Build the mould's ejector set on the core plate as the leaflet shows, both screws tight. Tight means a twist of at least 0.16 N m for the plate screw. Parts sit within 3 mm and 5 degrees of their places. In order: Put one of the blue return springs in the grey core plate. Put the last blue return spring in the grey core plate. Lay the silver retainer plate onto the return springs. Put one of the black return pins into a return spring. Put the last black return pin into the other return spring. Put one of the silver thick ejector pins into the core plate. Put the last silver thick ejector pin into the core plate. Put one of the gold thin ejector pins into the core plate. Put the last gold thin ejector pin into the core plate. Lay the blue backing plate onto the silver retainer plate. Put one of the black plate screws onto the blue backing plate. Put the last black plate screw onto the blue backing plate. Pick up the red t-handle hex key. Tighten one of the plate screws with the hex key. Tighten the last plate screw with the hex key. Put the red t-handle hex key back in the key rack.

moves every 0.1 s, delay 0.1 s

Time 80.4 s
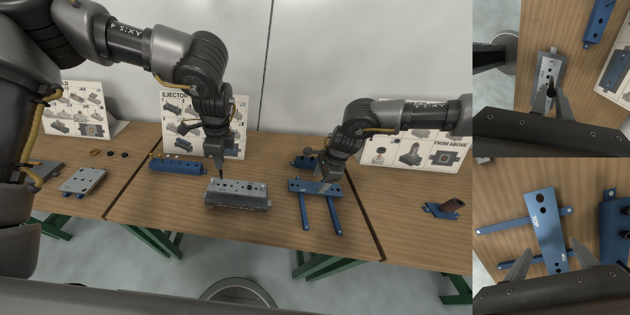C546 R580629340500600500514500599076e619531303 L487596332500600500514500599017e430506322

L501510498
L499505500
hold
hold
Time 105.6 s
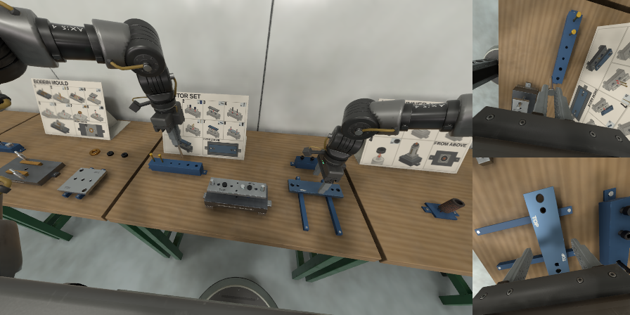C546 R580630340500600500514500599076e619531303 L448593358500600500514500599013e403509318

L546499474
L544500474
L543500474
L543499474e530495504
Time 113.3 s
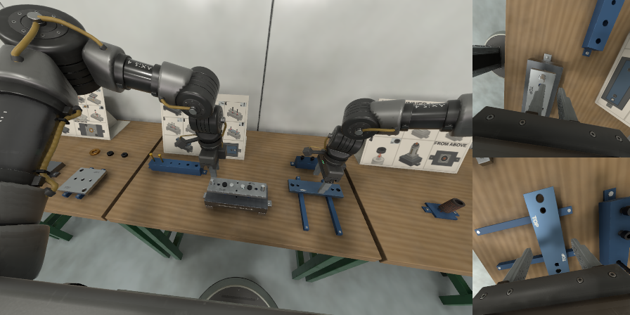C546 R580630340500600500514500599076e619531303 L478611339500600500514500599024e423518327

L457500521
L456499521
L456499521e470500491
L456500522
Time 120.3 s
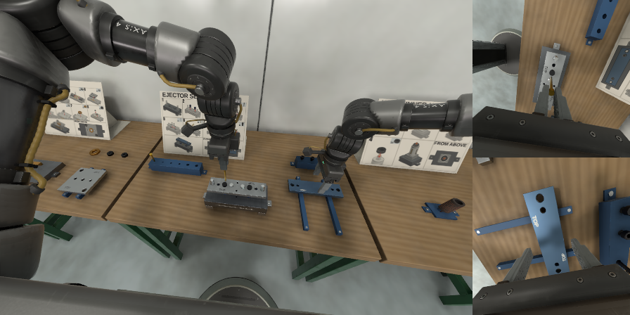C546 R580630340500600500514500599076e619531303 L492594330500600500514500599011e433506322

L517513491
L510514496
L504512499
L501508499
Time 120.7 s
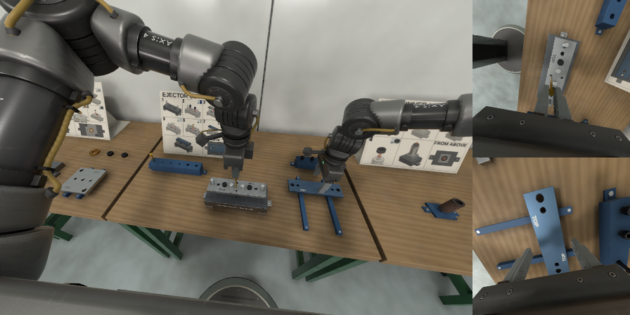C546 R580630340500600500514500599076e619531303 L499597326500600500514500599011e441508324

L499504500
hold
hold
hold
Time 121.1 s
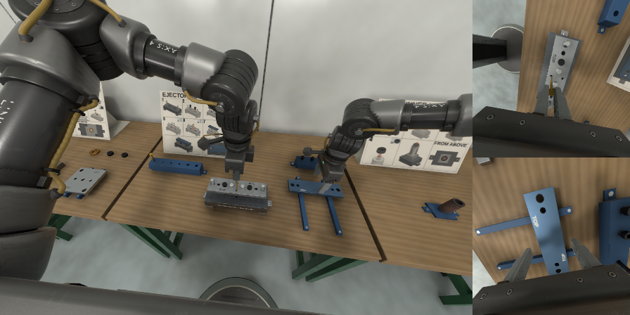C546 R580630340500600500514500599076e619531303 L500600325500600500514500599011e441510325

L500500500
L499502499
L499504499
L499505499
L500505500
L500506499
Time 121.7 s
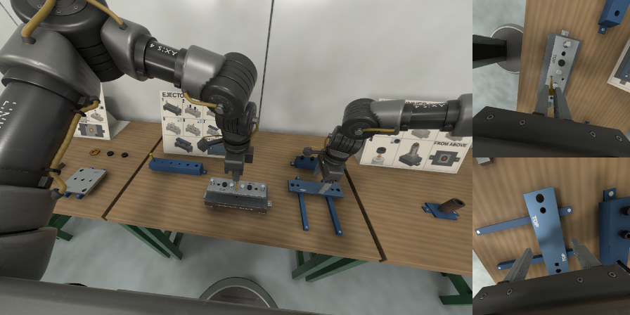C546 R580630340500600500514500599076e619531303 L499601325500600500514500599011e441511325

L500506499
L500506500
L500505500
L500505500
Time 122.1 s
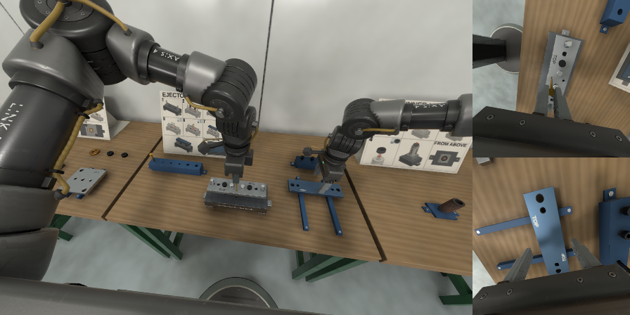C546 R580630340500600500514500599076e619531303 L499604325500600500514500599011e442513326

L500506500e502500500
L500507500
L500506500
L500506500
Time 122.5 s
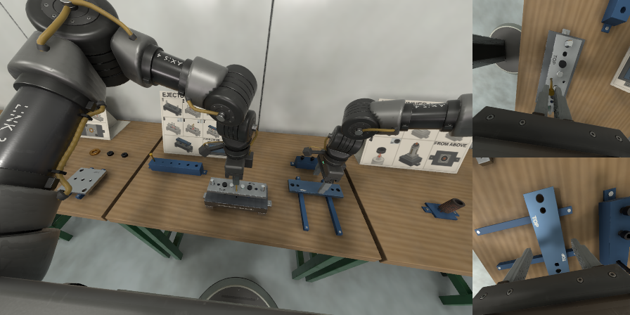C546 R580630340500600500514500599076e619531303 L499606325500600500514500599011e442513326

L500506500
L500507500
L500507500
L500507500
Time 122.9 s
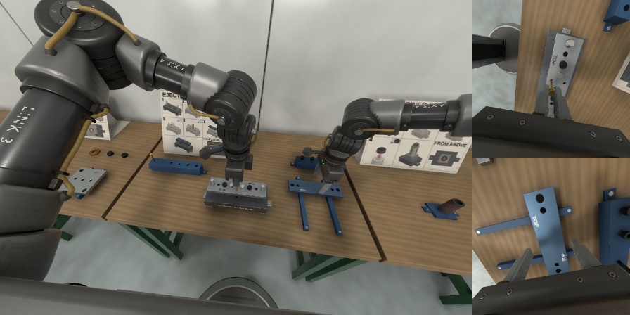C546 R580630340500600500514500599076e619531303 L500609325500600500514500599011e443515327

L500506500
L500506500
L500506500
L500507500
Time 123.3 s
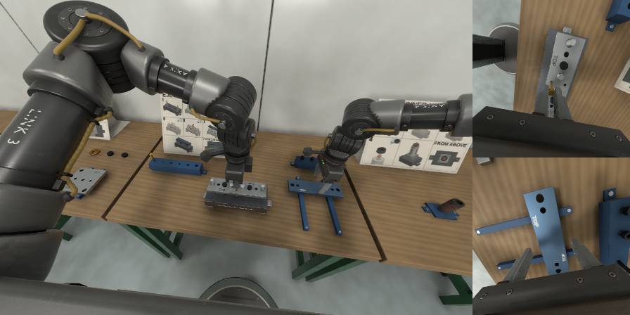C546 R580630340500600500514500599076e619531303 L500611325500600500514500599011e443517328

L500506500
L500506500
L500506500
L500506500
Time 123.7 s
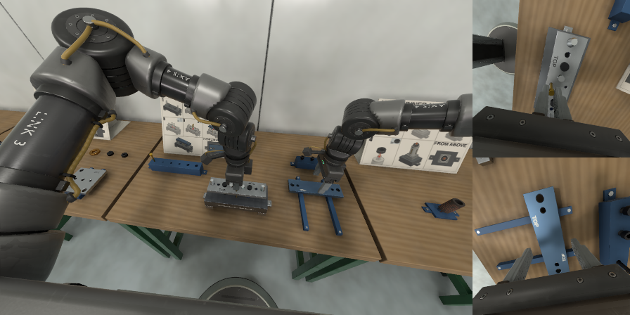C546 R580630340500600500514500599076e619531303 L500614325500600500514500599011e444519328

L500506500
L500506500
L500506499
L500507500
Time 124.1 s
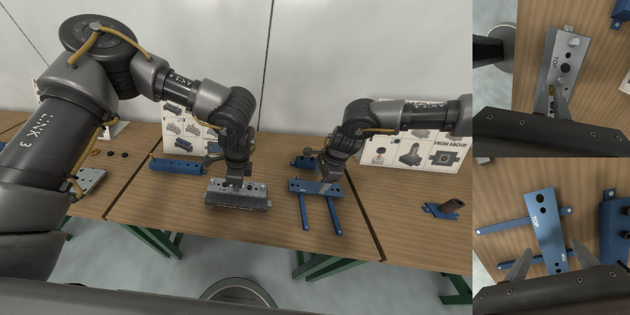C546 R580630340500600500514500599076e619531303 L500616325500600500514500599011e444521329

L500507500
L500507500
hold
hold
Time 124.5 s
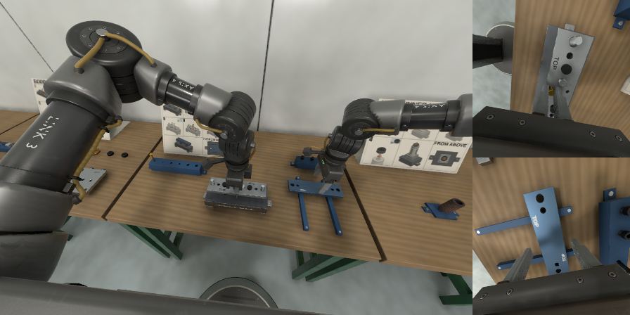C546 R580630340500600500514500599076e619531303 L500619325500600500514500599011e444523330

hold
L500500500500500500510
hold
hold
hold
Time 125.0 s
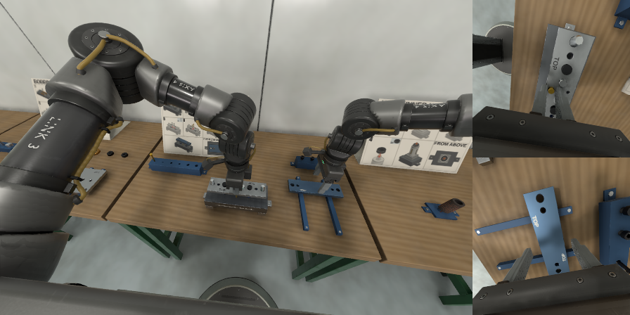C546 R580630340500600500514500599076e619531303 L500619325500600500514500599021e445523330

hold
L499496499
L499493500
L499493500
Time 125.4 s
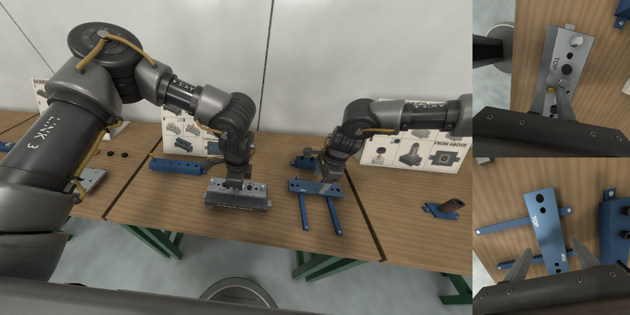C546 R580630340500600500514500599076e619531303 L499619325500600500514500599021e444523330

hold
hold
hold
L500497500
L500494500
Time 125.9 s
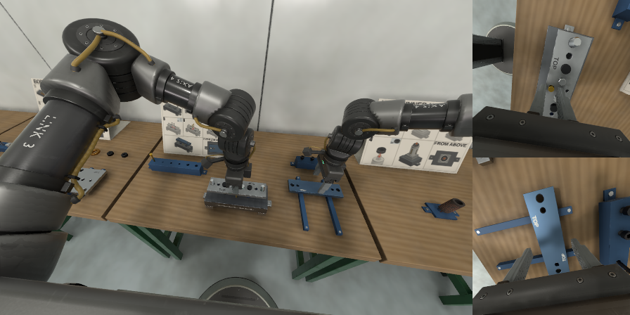C546 R580630340500600500514500599076e619531303 L499617325500600500514500599021e444522329

L498489501
L495486503
L487486506
L479489510
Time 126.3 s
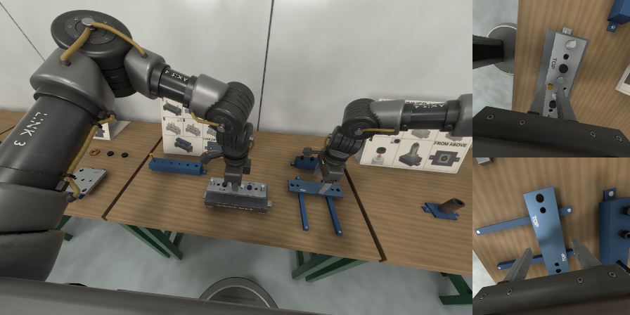C546 R580630340500600500514500599076e619531303 L499614326500600500514500599021e442519329

L470494515e471493498
L464497519
L460499520
L457499520
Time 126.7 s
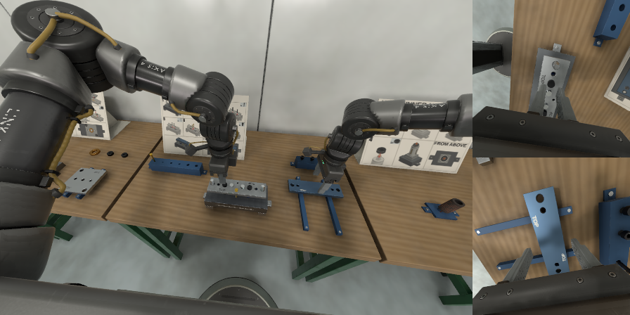C546 R580630340500600500514500599076e619531303 L488611331500600500514500599021e432517328

L455499521
L454500522
L455499522e464499491
L455499522
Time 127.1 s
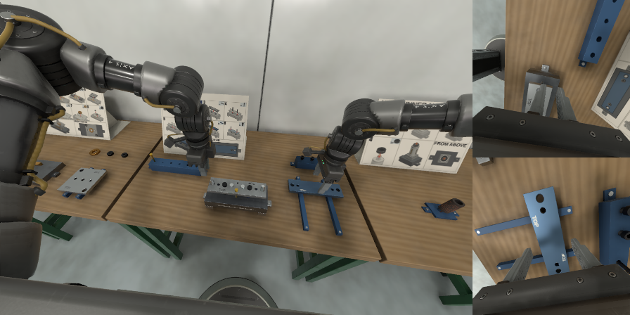C546 R580630340500600500514500599076e619531303 L472611339500600500514500599021e416518326

L456499522
L456501522500500500504
L456501522
L455501522e475501490
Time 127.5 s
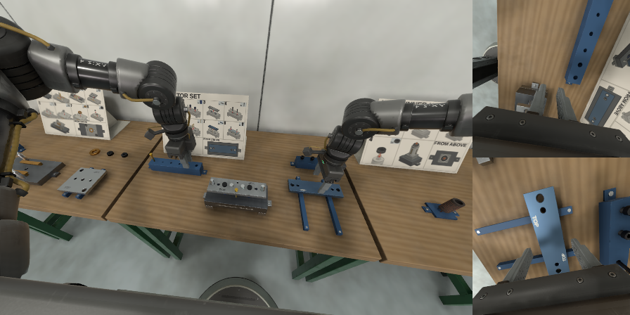C546 R580630340500600500514500599076e619531303 L452610349500600499514501599025e403518323

L456500522501500501497
L457500521
L457499521
L457499522
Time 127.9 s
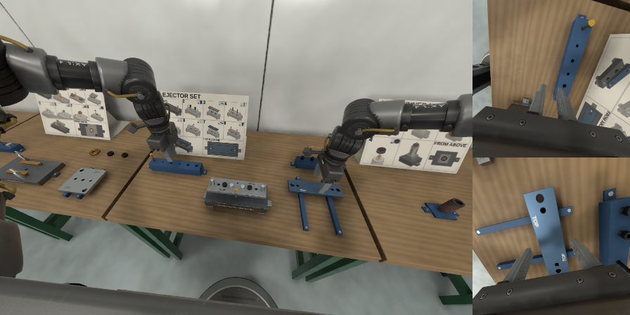C546 R580630340500600500514500599076e619531303 L435611358500600500515500599022e394519319

L456499523
L456500521
L458500520e493502496
L462501519
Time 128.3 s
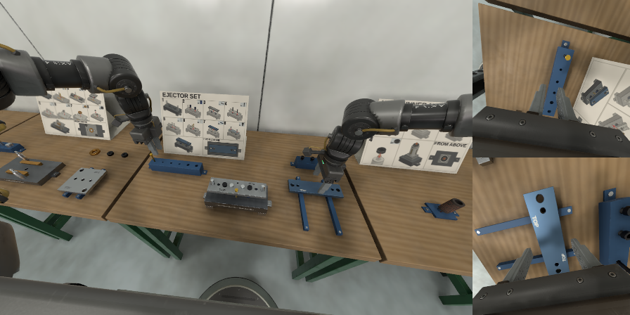C546 R580630340500600500514500599076e619531303 L418611366500600500514500599022e388521316

L469507517
L477514513e495517504
L486519508
L493518505
